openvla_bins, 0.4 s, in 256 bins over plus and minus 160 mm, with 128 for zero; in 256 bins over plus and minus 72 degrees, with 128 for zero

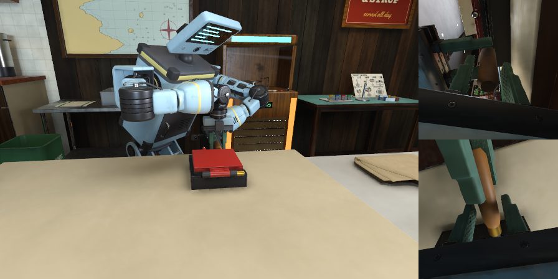R 33 29 928, 0 95 32, 99 -3 11, 38. L 30 20 962, 12 32 -94, 34 88 34, 38. Base. Camera 373, 0 -95 -32

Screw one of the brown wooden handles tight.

128 128 128 128 128 128 87 129 128 128 122 109 183 89 128 128 128
